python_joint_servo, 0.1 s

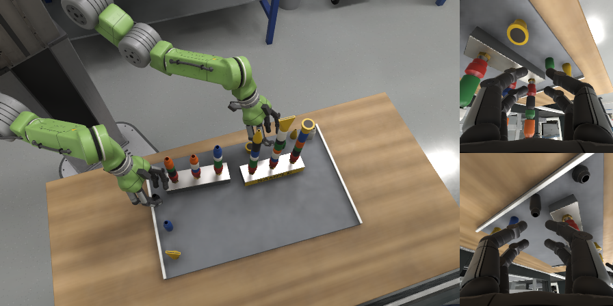R joints -24 -10 54 67 149 105 52, 546 21 105, 35 20 -91, -49 87 0, 29, tips 18 -22 147, 18 22 147, -18 22 146, -18 -22 147. L joints 19 2 46 58 27 -89 -65, 636 388 102, 49 15 -86, -30 95 0, 28, tips 18 22 147, 18 -22 147, -18 -22 146, -18 22 147. Torso joints 759. Base. Camera 912 -56 992, -32 31 -89, 69 73 1
right.servo_j([-0.421, -0.178, 0.936, 1.168, 2.603, 1.824, 0.910])
right.gripper.move(0.029)
right.move_thumb(0.018, -0.022, 0.147)
right.move_index(0.018, 0.022, 0.147)
right.move_middle(-0.018, 0.022, 0.146)
right.move_ring(-0.018, -0.022, 0.147)
left.servo_j([0.337, 0.029, 0.806, 1.012, 0.477, -1.561, -1.141])
left.gripper.move(0.028)
left.move_thumb(0.018, 0.022, 0.147)
left.move_index(0.018, -0.022, 0.147)
left.move_middle(-0.018, -0.022, 0.146)
left.move_ring(-0.018, 0.022, 0.147)
torso.move(0.759)
base.move(0.000, 0.000, 0.000)

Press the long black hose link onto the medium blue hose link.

right.servo_j([-0.421, -0.178, 0.937, 1.168, 2.603, 1.825, 0.909])
right.move_thumb(0.018, -0.023, 0.146)
right.move_index(0.018, 0.023, 0.147)
right.move_middle(-0.018, 0.021, 0.146)
left.servo_j([0.377, 0.170, 0.716, 0.903, 0.448, -1.465, -1.193])
left.move_thumb(0.018, 0.023, 0.146)
left.move_middle(-0.018, -0.021, 0.146)
left.move_ring(-0.018, 0.021, 0.147)
